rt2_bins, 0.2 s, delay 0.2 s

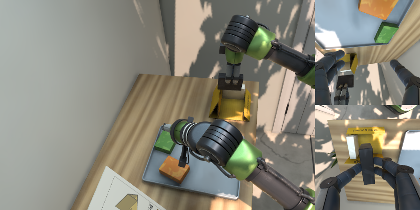R 627 -29 166, 9 -3 -100, -59 81 -8, 19, tips 0 -18 144, 12 18 146, -12 18 146. L 586 232 145, 45 -41 -79, 84 50 22, 93, tips 0 56 146, 12 -54 147, -12 -55 147. Base. Camera 219 551 774, 59 -38 -71, -67 -73 -16

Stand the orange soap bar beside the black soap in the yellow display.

0 128 127 126 122 126 126 245 128 128 128 128 128 128 128 128 128 130 142 118 146 148 124 66 128 128 128 128 128 128 128 128 128 128 128 128
